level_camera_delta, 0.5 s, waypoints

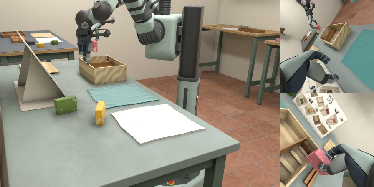R -273 250 1577, -1 100 -1, -85 -1 -53, 20, tips 13 22 105, 18 55 105, 3 54 105, -11 53 102. L -220 256 1115, 0 100 0, 30 0 -96, 46, tips 13 -10 104, 20 -68 106, 5 -69 106, -8 -34 55. Base. Camera 423, 1 34 94, 100 -2 0

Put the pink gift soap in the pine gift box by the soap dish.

R502521445500500500485t500520494i499490497m501493497r500497499 L469526351500464499501t500500500i500500500m500500500r500500500 B500500500
